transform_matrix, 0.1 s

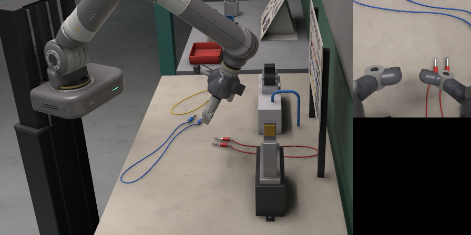R 532 110 165, -42 -3 -91, -22 97 7, 24, tips 0 -27 158, 30 123 159, 0 21 160, -30 122 159. Base. Camera 1384 -1234 962, -53 72 -45, 83 55 -8
matrix: -0.882 -0.216 -0.420 0.532 -0.225 0.974 -0.027 0.110 0.415 0.071 -0.907 0.165; gripper: 0.024; thumb: 0.000 -0.027 0.158; index: 0.030 0.123 0.159; middle: 0.000 0.021 0.160; ring: -0.030 0.122 0.159
base: 0.000 0.000 0.000

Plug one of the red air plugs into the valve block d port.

matrix: -0.857 -0.229 -0.462 0.536 -0.243 0.970 -0.030 0.133 0.454 0.087 -0.887 0.149; gripper: 0.019; thumb: 0.000 -0.026 0.158; index: 0.030 0.125 0.157; middle: 0.000 0.020 0.160; ring: -0.030 0.125 0.156
